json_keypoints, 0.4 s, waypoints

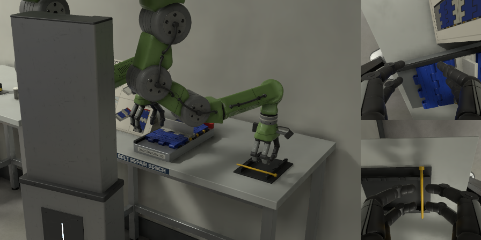R 392 -440 60, 0 1 -100, -98 20 0, 15, tips 18 -15 131, 18 16 131, -18 15 131, -18 -16 131. L 473 52 91, 1 0 -100, 88 -47 0, 60, tips 18 38 146, 18 -38 147, -18 -44 147, -18 60 147. Base. Camera -1158 -752 795, 87 35 -35, 38 -92 1
{"right": {"points": [391.2, -441.0, 180.5, 408.7, -443.4, 60.5, 374.5, -436.4, 60.5], "thumb": [18.4, -15.3, 130.8], "index": [18.4, 15.5, 130.7], "middle": [-18.4, 15.1, 130.6], "ring": [-18.4, -15.6, 130.9]}, "left": {"points": [472.1, 52.2, 210.7, 507.9, 33.5, 90.9, 437.6, 71.0, 90.5], "thumb": [18.0, 37.6, 146.4], "index": [18.4, -38.1, 146.5], "middle": [-18.4, -44.3, 146.7], "ring": [-18.4, 60.4, 147.1]}, "base": [0.0, 0.0, 0.000]}

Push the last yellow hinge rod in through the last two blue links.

{"right": {"points": [384.9, -455.5, 177.0, 401.9, -458.9, 57.0, 368.2, -451.8, 57.0], "thumb": [18.4, -14.7, 130.5], "index": [18.4, 15.0, 131.2], "middle": [-18.4, 14.5, 130.1], "ring": [-18.4, -15.8, 131.1]}, "left": {"points": [472.3, 52.0, 210.5, 508.0, 33.6, 90.7, 438.0, 70.9, 90.4], "thumb": [18.5, 38.0, 146.7], "index": [18.4, -38.6, 148.1], "middle": [-18.4, -44.0, 146.7], "ring": [-18.4, 60.6, 147.0]}, "base": [0.1, 0.0, 0.000]}
